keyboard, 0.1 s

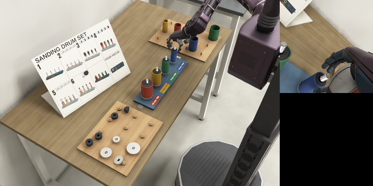R 171 999 1201, -2 100 2, -81 -2 59, 40, tips 12 13 105, 20 66 106, 5 66 105, -8 33 54, -18 34 49. Base. Camera 1107, 0 74 67, 100 0 0

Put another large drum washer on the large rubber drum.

> r20 little -1 0 1
